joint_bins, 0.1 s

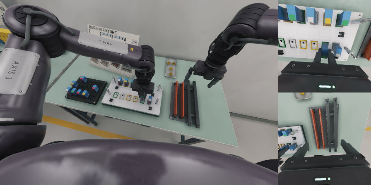R joints 136 48 -136 109 -72 24 152, 463 -276 200, 0 0 -100, -17 -99 0, 110. L joints 105 11 -114 100 -67 11 168, 431 4 90, 0 0 -100, -16 -99 0, 19. Torso joints 756. Base. Camera 126 3 604, 54 4 -84, 7 -100 0

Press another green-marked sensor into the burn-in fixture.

128 128 128 128 128 128 128 255 128 128 128 128 128 128 128 0 128 128 128 128
